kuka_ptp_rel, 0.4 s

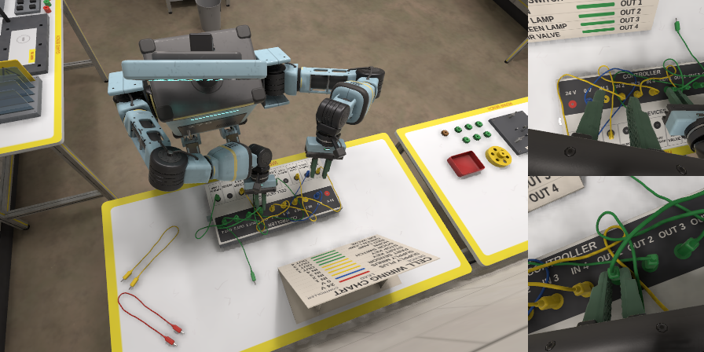R joints 134 -9 -111 101 -111 83 -56, 458 87 85, 57 -10 -82, -17 -98 0, 12. L joints 139 65 -82 122 -85 87 -141, 473 266 282, 40 -15 -90, -35 -94 0, 28. Torso joints 378. Base. Camera 802 -81 1056, -42 20 -88, 31 95 7

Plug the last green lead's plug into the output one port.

R: PTP_REL {A1 -0.36, A2 -0.22, A3 -0.31, A4 -0.33, A5 -0.29, A6 -0.19, A7 0.06}
R: GRIP(0.0)
